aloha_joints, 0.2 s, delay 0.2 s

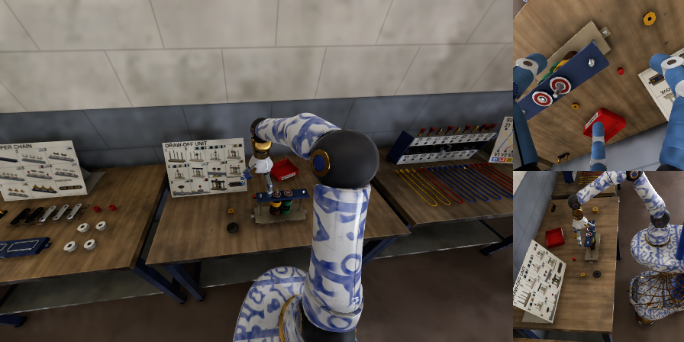R joints 8 23 24 95 -10 65 -6, 514 90 1093, 0 1 -100, 90 43 1, 125, tips 0 -71 146, 61 36 147, -61 35 147. Torso joints 591. Base. Camera 23 145 1621, 73 -6 -68, -8 -100 0
[0.134, 0.394, 0.421, 1.652, -0.166, 1.127, -0.112, 0.88, 0.000, -0.071, 0.146, 0.061, 0.036, 0.147, -0.061, 0.035, 0.147, 0.591, 0.000, 0.000, 0.000]

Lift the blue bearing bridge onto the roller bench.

[0.242, 0.330, 0.312, 1.742, -0.116, 1.084, 0.012, 0.88, 0.000, -0.071, 0.146, 0.061, 0.035, 0.147, -0.061, 0.035, 0.146, 0.591, 0.000, 0.000, 0.000]
